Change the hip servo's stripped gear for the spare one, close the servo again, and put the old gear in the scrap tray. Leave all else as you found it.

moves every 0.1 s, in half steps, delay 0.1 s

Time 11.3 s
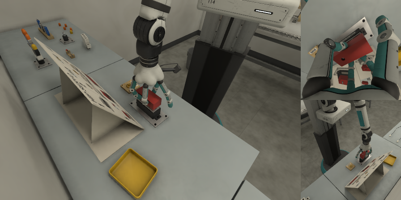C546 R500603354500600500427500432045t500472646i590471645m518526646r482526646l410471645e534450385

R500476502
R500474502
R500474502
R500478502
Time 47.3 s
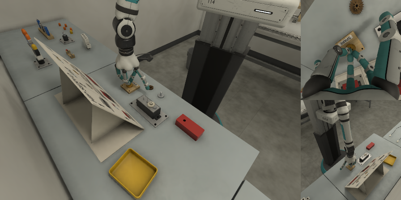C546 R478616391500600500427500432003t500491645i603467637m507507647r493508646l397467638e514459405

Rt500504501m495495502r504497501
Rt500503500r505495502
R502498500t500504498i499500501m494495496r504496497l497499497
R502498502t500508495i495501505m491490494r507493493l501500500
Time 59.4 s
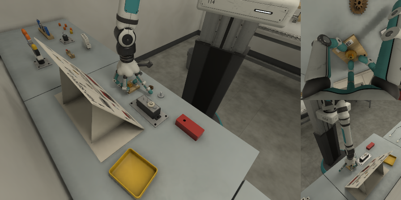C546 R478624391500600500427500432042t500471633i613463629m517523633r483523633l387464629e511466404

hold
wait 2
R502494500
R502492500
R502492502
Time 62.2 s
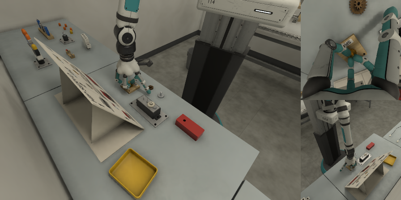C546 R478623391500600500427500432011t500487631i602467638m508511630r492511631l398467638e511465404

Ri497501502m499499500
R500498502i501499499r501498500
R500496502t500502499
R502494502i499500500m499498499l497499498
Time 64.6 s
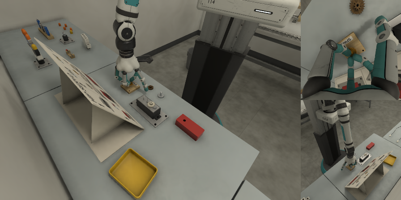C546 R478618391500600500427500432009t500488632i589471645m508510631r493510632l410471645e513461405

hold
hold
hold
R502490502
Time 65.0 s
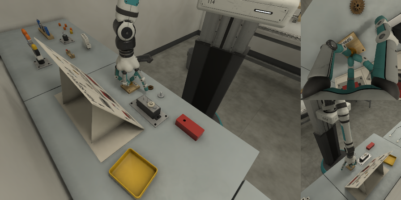C546 R478618391500600500427500432009t500488632i589471645m508510632r493510632l410471645e513461405

R502484500
R502478500
R502474502
R502468502t500504497m497497497l501500500
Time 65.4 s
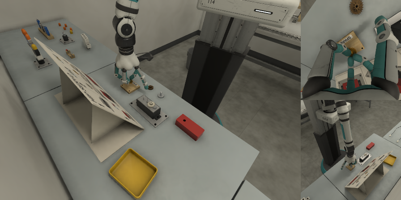C546 R478614391500600500427500432009t500488632i589471645m508510632r493510632l410471645e514458406

R502464500
R505462495502500500500
R510460488
R516462478
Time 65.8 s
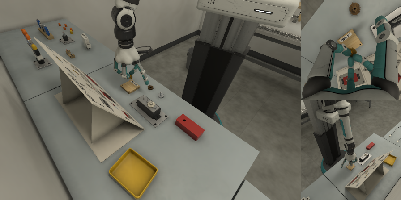C546 R478607390500600501427501432009t500488632i589471645m508510632r493510632l411471645e518453406

R522468469
R528478459500500498500
R531484453
R532492448502500498500
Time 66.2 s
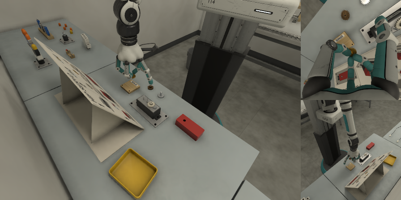C546 R483601382501600501427501432009t500488632i589471645m508510632r493510632l411471645e523447403

R533496444
R534498446
R533498452500502500500
R530498457
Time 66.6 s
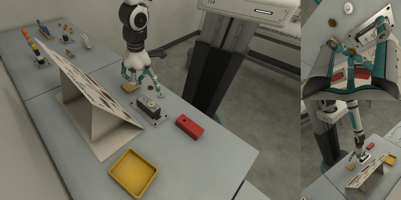C546 R491600370501600502427502432009t500488632i589471645m508510632r493510632l411471645e528447396

R528498459
R525500462
R521502465
R519504472500500498500
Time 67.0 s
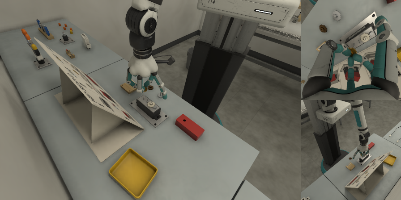C546 R496600361501600502426502432009t500488632i589471645m508510632r493510632l411471645e532447390

R517506476
R515508483
R510510488
R503510495500500500500
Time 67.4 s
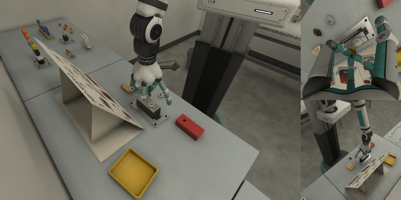C546 R500602356502600503426503432009t500488632i589471645m508510632r493510632l411471645e533449386

R500510500
R500508502
R501504504
hold
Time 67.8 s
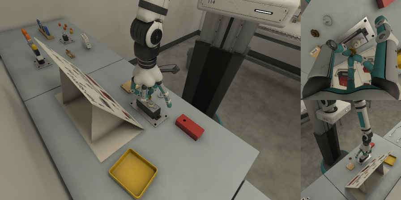C546 R500605355502600503426503432009t500488632i589471645m508510632r493510632l411471645e533451385

R501500504
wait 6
R501498504
hold
hold
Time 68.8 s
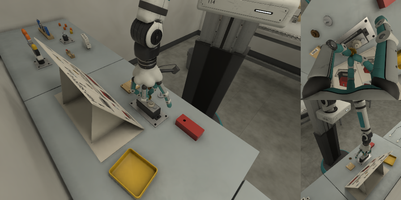C546 R500605355502600503426503432009t500488632i589471645m508510632r493510632l411471645e532451385

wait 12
R500500500500498502500
hold
R500500502
R500500502
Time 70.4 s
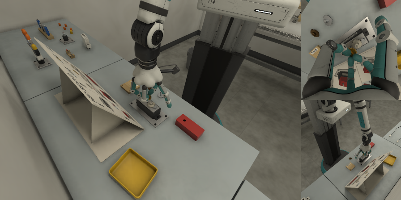C546 R500605355501600503427503432009t500488632i589471645m508510632r493510632l411471645e533451385

R500500502
R500500502
R502502502
hold
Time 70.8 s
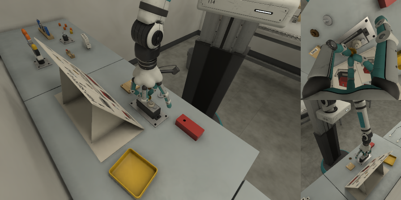C546 R500606355501600503427503432009t500488632i589471645m508510632r493510632l411471645e532452384

R500500502
R500500502
Rm496496496r502497498
R500502502
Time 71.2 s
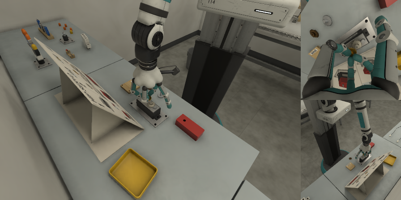C546 R500606355501600503427503432009t500488632i589471645m508510632r493510632l411471645e532452384

hold
R500502502
R500502502
hold
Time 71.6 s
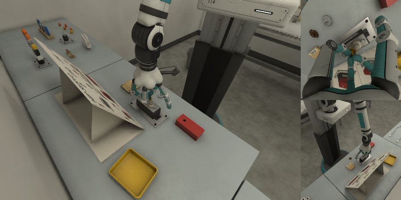C546 R500607355501600503427503432009t500488632i589471645m507510632r492510632l411471645e532453384

R500500502
hold
R500500502
hold
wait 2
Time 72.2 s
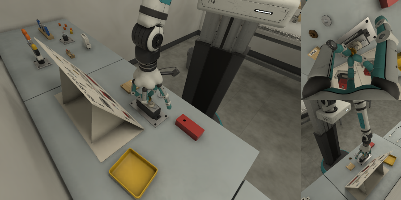C546 R500608355501600503427503432009t500488632i589471645m507510632r492510632l411471645e532453384

R500498502500498502500
R500500502
R500500502498496500500
R500500502
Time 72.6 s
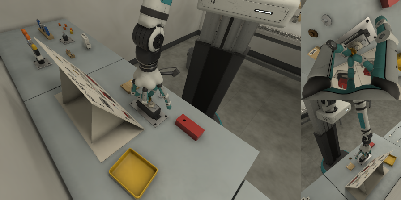C546 R500608355500600503428502431009t500488632i589471645m507510632r492510632l411471645e532453384

R500500502
hold
R500502502
hold
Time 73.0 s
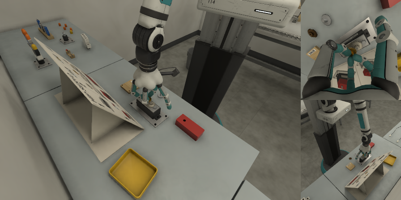C546 R500608355500600502429502430009t500488632i589471645m507510632r492510632l411471645e532453384

R500502502
hold
R500500502
R498500502
R498502502
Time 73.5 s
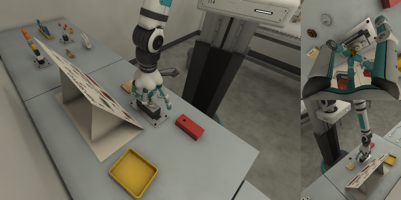C546 R500609355500600502429502430009t500488632i589471645m507510632r492510632l411471645e531454383

hold
R500500502
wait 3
R500500502
hold
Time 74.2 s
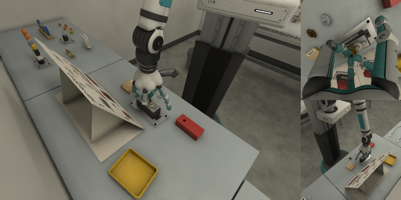C546 R500609355500600502429502430009t500488632i589471645m508510632r492510632l411471645e531454383

R500500502
R500500502
R500502502
hold
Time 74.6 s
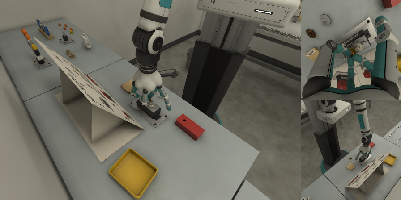C546 R500610355500600502429502430009t500488632i589471645m507510632r492510632l411471645e531455383

R500502502t500503498m497495496
hold
R501504504
hold
R501506504
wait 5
R500504502t500502499m499498498r501499499
Rt500501500m500499500r500499500
R500502502t500499500m500501500r500501500
Rm501501500r499501500
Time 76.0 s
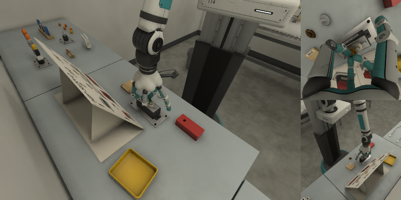C546 R500610355500600502428502430009t500487632i589471645m508510631r492510631l411471645e531455383

R500500502t500498500m501502500r499502500
Rt500498500r499502500
Rt500494500i502500499m503504500r497505500l498499499
R501496504t500493501i512496493m504506501r496506501l488496494
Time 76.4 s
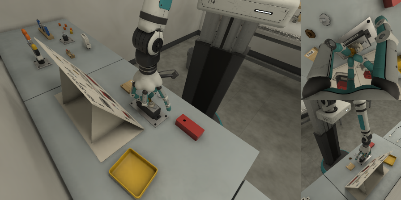C546 R500611355500600502429502430013t500485631i589471645m509511631r491512631l411471645e531455383

R500494502i518495489l487496492
Ri517495488r498503501l487496492
R500498502i511496491m501502501l489496491
Ri507498494l490497492
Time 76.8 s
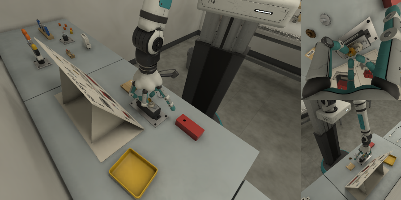C546 R500610355500600502429502430026t500478632i606466635m512517632r488517632l395466636e531455383

Rl496498496
Ri503499498l494498494
R500498502l496499496
R500492502l497499498
R500486502
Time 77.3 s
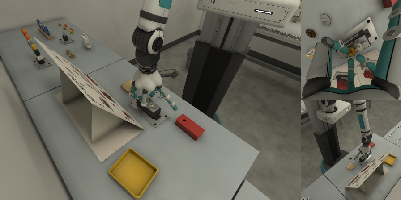C546 R500610355500600502429502430027t500478632i613463629m513518632r487517632l391465633e531455383

R500482502498502500500l497499497
R500478502
R503472505
R506470507498502500500
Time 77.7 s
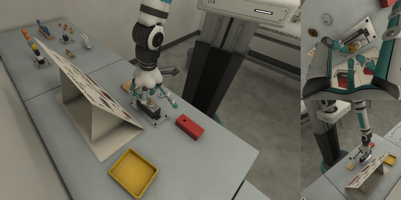C546 R500606355500600502428501431027t500478632i613463629m513518632r487517632l388464630e532452385

R508474511
R510482516
R507486515
R507488513
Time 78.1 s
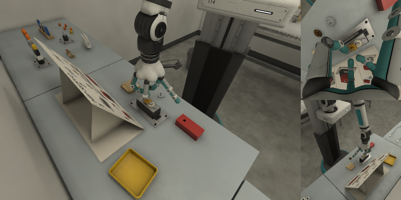C546 R501601357500600501427500431027t500478632i613463629m513518632r487517632l388464629e535447387

R504492507498500500500
hold
hold
hold
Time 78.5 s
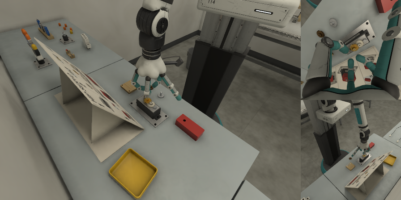C546 R502600359500600500427500431027t500478632i613463629m513518632r487517632l388464629e535445389

Rt500497503m502502503r498503503
Rt500483512m510514512r490514512
Rt500459517m524534517r475534517
Rt500447511m531543511r469543511
Rt500452501m527537502r473537502
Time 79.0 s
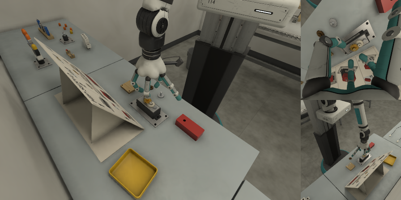C546 R502600359500600500427500431065t500459646i613463629m524532645r476532645l388464629e535445389

Rm518525496r482525496
Rt500488497
hold
Rr499502500
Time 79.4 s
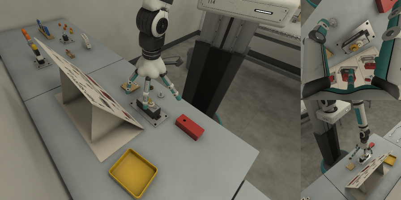C546 R502600359500600500427500431158t500411647i613463629m551571647r448571647l388464629e535445389

hold
R503498505t500508500m498496500r503496500
R506498509t500512500m496494500r505493500
R507498513t500512500m494492500r506492500
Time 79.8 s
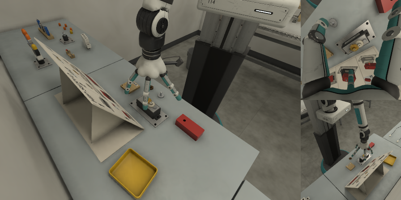C546 R502600359500600500427500431158t500413647i613463629m552572646r448572647l388464629e535445389

R507500515t500508500m494492500r506492500
R509500514t500506500m494492500r506492500
R509498512t500504500m494491500r506491500
R509498512t500504500m493491500r506491500
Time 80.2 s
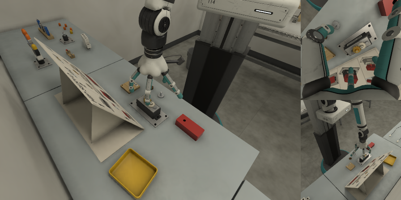C546 R504600362500600500427500431134t500426647i613463629m544561647r456561647l388464629e536444389

R509498514t500505500m493491500r506491500
R509498514t500507500m493491500r506491500
R509498514t500508500m493491500r507491500
R509500514t500508500m493491500r507491500
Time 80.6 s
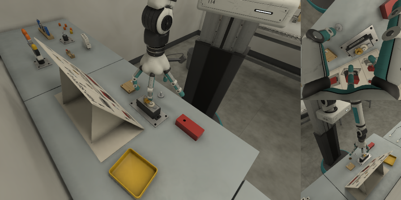C546 R506600364500600500427500431111t500433647i613463629m536550647r463550647l388464629e536443390

R509500512t500508500m493491500r507491500
R509498512t500508500m494491500r507491500
R509498514t500508500m494490500r507491500
R509498514t500509500m493490500r507490500
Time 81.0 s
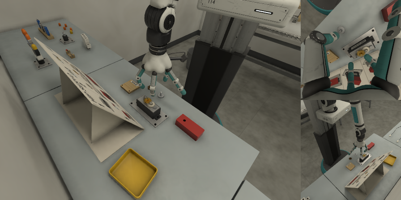C546 R508600367500600500427500431086t500443647i613463629m528539647r472539647l388464629e536442391

R509498512t500510500m493490500r507490500
R509500512t500510500m493491500r507490500
R509500512t500511500m493491500r507491500
R509500512t500511500m493491500r507491500
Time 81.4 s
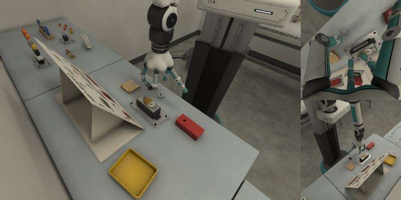C546 R510600369500600500427500431059t500455647i613463629m520527647r480528647l388464629e537442392

R509500514t500511500m493490500r507491500
R509500514t500510499m497495499r504494499
R509500512t500510500m497496500r503496499
R509502512t500511500
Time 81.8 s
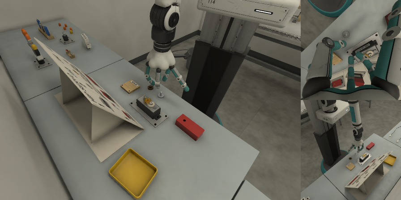C546 R512600372500600500427500431033t500469647i613463629m513517647r488518647l388464629e537441393

R507502513t500502499m498498499r502497499
R507502513t500507496i498501502m494492496r505492496l503501503
R509504512t500503500i500500499m500499500r500499500l500500499
R508506511t500503499i499500500m499498499r501498499l501500500
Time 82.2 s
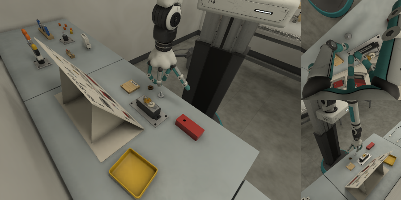C546 R513601374500600500427500431021t500478645i612463630m510514646r490513645l388464630e536441393

R506506511t500509496i496501503m496494496r504494496l503501503
R506508511t500499501i502500499m502503501r498503501l498499499
R506510509t500497502m502503502r498503502
R506512507t500501500i498501502m499499500r501500500l501500500
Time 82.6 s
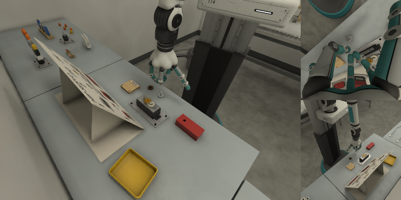C546 R515603376500600500427500431011t500485643i610464631m508510644r492510643l389464631e535442393

R503512505t500509495i494502505m495493495r505493496l505502504
R503512505t500499501i501499499m502503501r498503501l497499497
R503512504r496505503l495498495
R503512504t500494504l492498493
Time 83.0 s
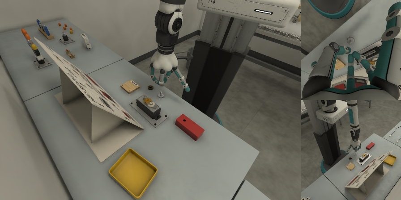C546 R516606377500600500427500431009t500487643i609465632m508509643r493510643l394465635e534444392

R501514504l496499496
R500514502l496499497
R500512502l499500499
R500510502
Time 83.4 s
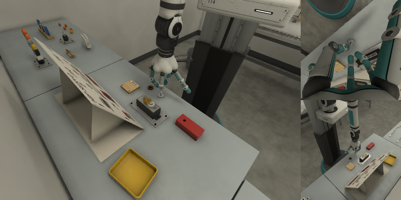C546 R516609377500600500427500431022t500481647i613463629m511515646r489515647l387463629e532447391

R500512502
R500512502l499499498
R500512502
R498512502l497499497
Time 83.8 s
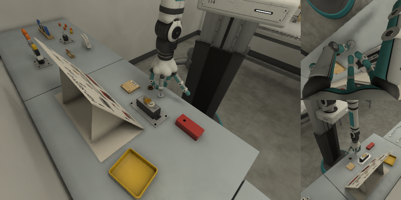C546 R516612377500600500427500431022t500480647i613463629m511515646r489515647l389464631e531449389

R499512504l498499498
R501508504
R500504502l497499497
hold
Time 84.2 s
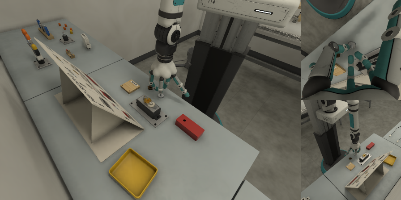C546 R516615378500600500427500431022t500480647i613463629m511515646r489515647l390464632e529452389

R502500502
R502500502l497499497
hold
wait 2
R500506502
